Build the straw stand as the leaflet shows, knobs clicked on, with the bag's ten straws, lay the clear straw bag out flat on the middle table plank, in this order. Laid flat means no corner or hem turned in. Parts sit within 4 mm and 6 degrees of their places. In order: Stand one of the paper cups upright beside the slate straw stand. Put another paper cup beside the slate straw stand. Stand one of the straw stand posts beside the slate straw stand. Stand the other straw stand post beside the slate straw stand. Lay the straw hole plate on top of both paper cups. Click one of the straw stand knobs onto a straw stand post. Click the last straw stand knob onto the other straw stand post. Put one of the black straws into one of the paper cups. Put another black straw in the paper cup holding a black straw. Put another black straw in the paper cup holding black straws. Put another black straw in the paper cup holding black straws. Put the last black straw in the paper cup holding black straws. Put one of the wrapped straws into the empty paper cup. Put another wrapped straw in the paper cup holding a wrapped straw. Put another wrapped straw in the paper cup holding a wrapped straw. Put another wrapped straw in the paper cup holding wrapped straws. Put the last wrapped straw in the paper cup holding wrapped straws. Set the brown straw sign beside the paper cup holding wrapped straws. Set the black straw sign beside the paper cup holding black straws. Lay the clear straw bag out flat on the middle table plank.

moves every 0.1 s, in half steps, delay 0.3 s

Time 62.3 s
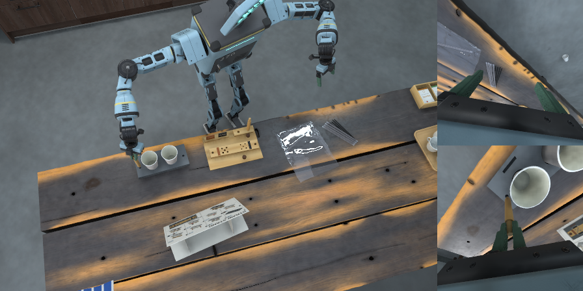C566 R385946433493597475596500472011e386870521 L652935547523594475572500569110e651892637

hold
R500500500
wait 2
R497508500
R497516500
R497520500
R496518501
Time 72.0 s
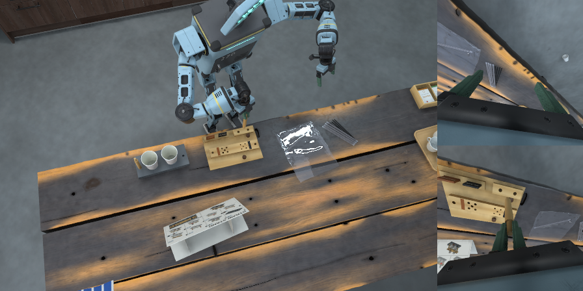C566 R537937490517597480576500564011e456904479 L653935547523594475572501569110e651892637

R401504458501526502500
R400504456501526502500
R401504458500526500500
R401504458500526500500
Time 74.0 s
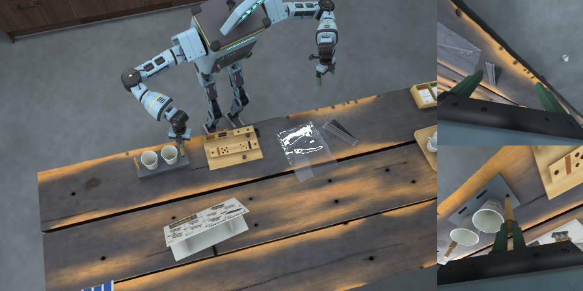C566 R447945450496597474599501488011e390879513 L653935547523594475572500569110e651892637

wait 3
R501508502
R501516502
R503520500
R503520500
R501518502
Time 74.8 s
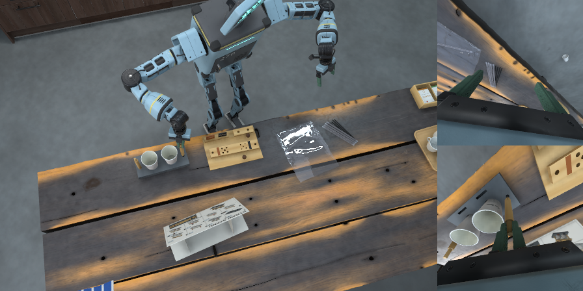C566 R447946450496597474599501488011e390879513 L653935547523594475572500569110e651892637

R501514502
R500510500499500498500
hold
R500502500
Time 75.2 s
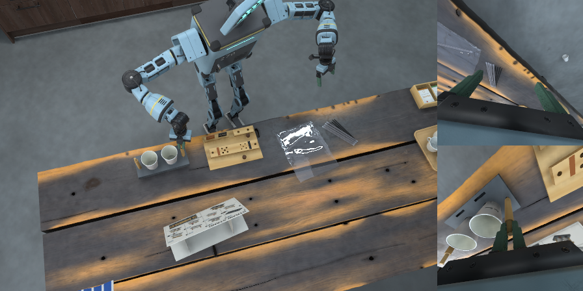C566 R447951450496597474599501488011e390880512 L653935547523594475572500569110e651892637

hold
hold
hold
R500506500
R500512500
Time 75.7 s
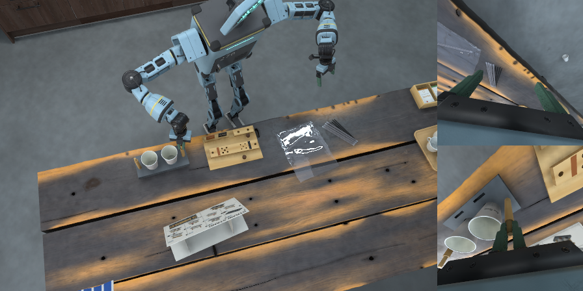C566 R447952451497597474599500488011e390880512 L653935547523594475572500569110e651892637

R500512500
R502508499
hold
R500502500
R500502500
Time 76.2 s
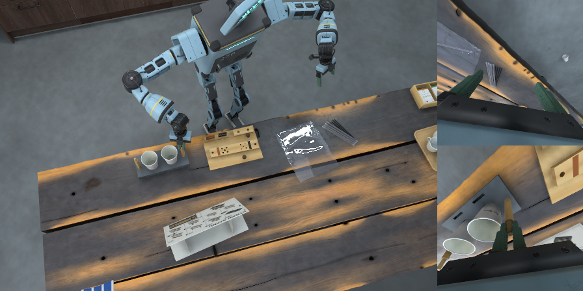C566 R447954451497597474599500488011e390881512 L652935547523594475572500569110e651892637

hold
hold
R500502500500500500519
hold
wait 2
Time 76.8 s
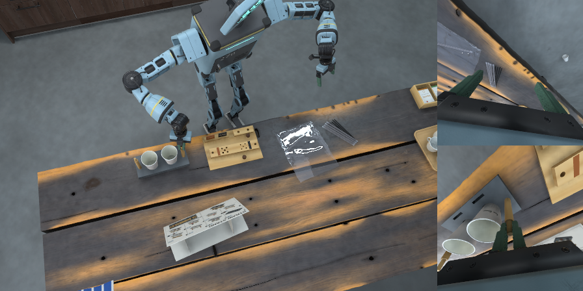C566 R447954451497596474599500488011e391881512 L653935547523594475572500569110e651892637

hold
hold
R500488500503492500500
R503474500503484500500
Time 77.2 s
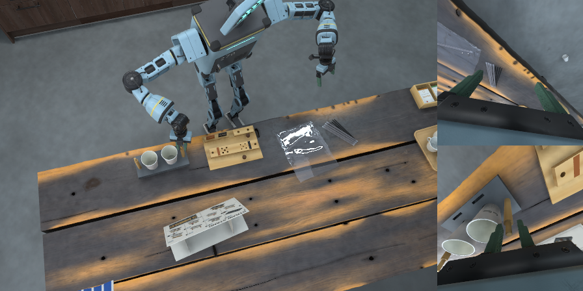C566 R447955451497596474599500488030e391881512 L653935547523594475572500569110e651892637

R506456501506476501500
R511446502507468503539
R523456505507464503500
R540472508507462503500
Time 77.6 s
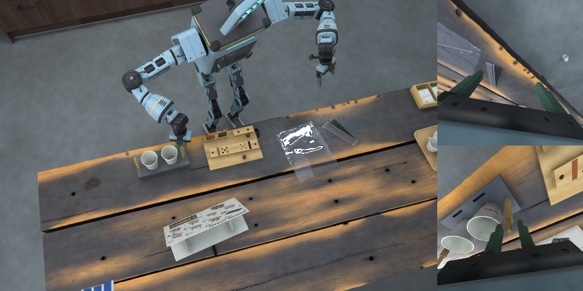C566 R447952451498597475600501494030e390880512 L652935547523594475572500569110e651892637

R557486508508460501500
R566496509508462501500
R570502512507462503500
R571502513507462503500e537526459
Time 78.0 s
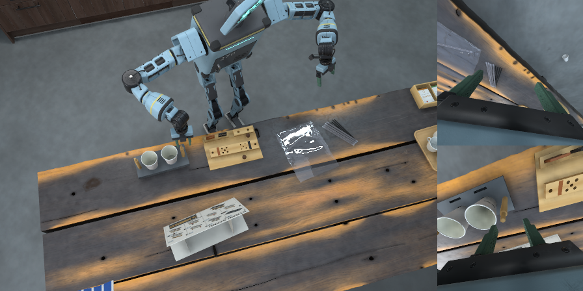C566 R452943452502598479598502519062e391880511 L652935547523594475572500569110e651892637

R570504512507462503500
R567506511507464503500
R564512511508464501500
R564514511508462501500
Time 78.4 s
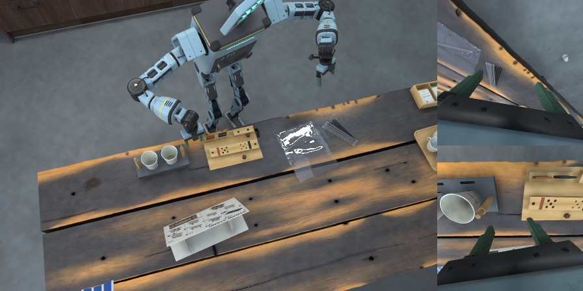C566 R467942454505599486588502547069e398887502 L652935547523594475572500569110e651892637

R563520512504462502500
R559524510502462503500
R556528509502462503500
R556532509502462503500
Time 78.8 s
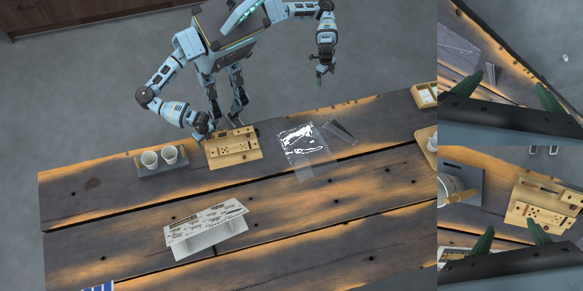C566 R481944457506600493572500570069e408893494 L652935547523594475572500569110e651892637

R555536508500462503500
R553540509500462503500
R551542510501462502500
R550542508502462503500
